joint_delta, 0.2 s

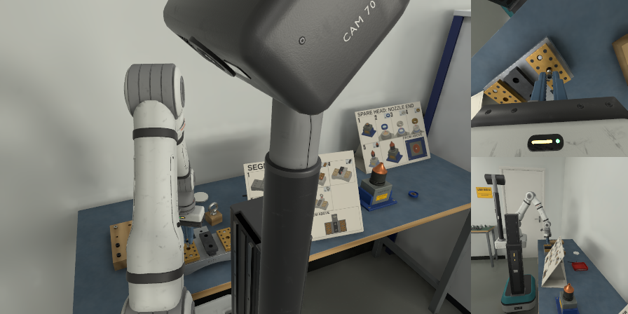R joints 111 27 126 0 26 -168, -91 -394 99, -1 -1 -100, 84 -55 0, 10. Torso joints 588. Base. Camera 79 369 806, -36 -81 -47, -91 41 0

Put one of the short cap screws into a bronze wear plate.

R499508501500491501490
